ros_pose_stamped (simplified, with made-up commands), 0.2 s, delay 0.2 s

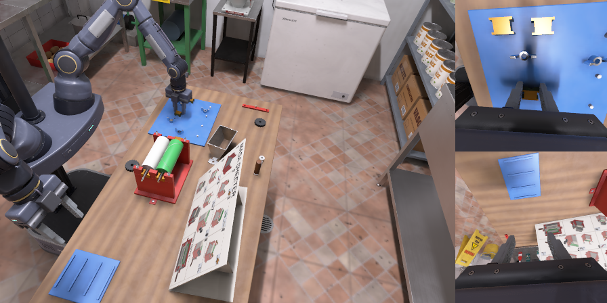R 508 -440 276, 42 0 -91, 0 100 0, 61. L 465 327 18, 0 0 -100, 100 -9 0, 31. Base. Camera 908 -680 933, -13 67 -73, 96 27 8
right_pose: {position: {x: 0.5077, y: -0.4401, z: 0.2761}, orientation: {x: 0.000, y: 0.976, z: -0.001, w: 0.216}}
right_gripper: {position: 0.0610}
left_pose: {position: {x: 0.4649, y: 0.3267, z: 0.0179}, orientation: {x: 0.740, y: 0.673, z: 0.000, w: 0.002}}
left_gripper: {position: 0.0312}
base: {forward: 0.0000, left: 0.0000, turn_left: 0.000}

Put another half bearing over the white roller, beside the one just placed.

left_pose: {position: {x: 0.4647, y: 0.3268, z: 0.0512}, orientation: {x: 0.739, y: 0.673, z: 0.000, w: 0.002}}
left_gripper: {position: 0.0255}
